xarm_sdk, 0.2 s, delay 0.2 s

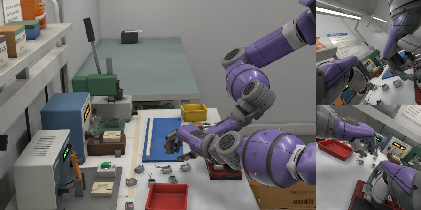R 411 14 33, 5 13 -99, 99 -11 3, 0, tips 17 37 105, 19 53 108, 6 44 68, -10 41 61. L 512 56 84, 48 -48 -73, -47 57 -68, 10, tips 15 -34 124, 21 -59 126, 4 -59 125, -12 -60 122. Base. Camera 492 1248 570, 6 -96 -28, -100 -5 -3
right.set_servo_cartesian([411.5, 13.9, 33.2, 178.0, -7.6, 84.2])
right.set_gripper_position(0)
right.move_thumb(17.5, 37.0, 105.4)
right.move_index(19.1, 53.5, 107.7)
right.move_middle(6.3, 43.5, 67.6)
right.move_ring(-9.8, 41.1, 60.5)
left.set_servo_cartesian([512.5, 56.0, 83.8, -137.3, 2.8, -138.0])
left.set_gripper_position(89)
left.move_thumb(14.7, -34.2, 124.3)
left.move_index(21.1, -59.2, 125.6)
left.move_middle(4.1, -59.2, 125.4)
left.move_ring(-12.5, -60.1, 121.8)
base.move(0.0, 0.0, 0.0)

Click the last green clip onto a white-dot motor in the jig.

right.set_servo_cartesian([411.4, 14.0, 32.6, 178.0, -7.6, 84.2])
right.set_gripper_position(39)
right.move_thumb(17.5, 30.8, 105.6)
right.move_index(18.3, 57.5, 108.6)
right.move_middle(6.2, 43.5, 67.5)
right.move_ring(-9.8, 41.1, 60.8)
left.set_servo_cartesian([512.4, 55.7, 83.7, -137.3, 2.8, -137.9])
left.set_gripper_position(91)
left.move_thumb(14.7, -34.0, 124.4)
left.move_index(21.0, -59.4, 125.8)
left.move_middle(4.1, -59.4, 125.5)
base.move(-0.1, 0.0, 0.0)
